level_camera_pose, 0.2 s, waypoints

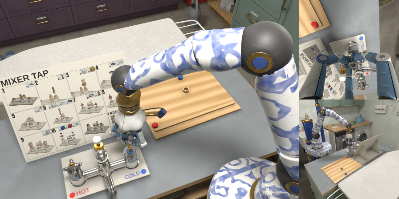R -69 723 505, 0 100 0, -44 0 -90, 15, tips 0 -7 131, 18 9 132, -18 9 132. Base. Camera 853, -2 73 68, 100 3 0
R483681376500600500456500410015t500500500i500500500m500500500 B500500500

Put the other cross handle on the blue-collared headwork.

R480682374500600500457500410001t500504498i491497494m510496494
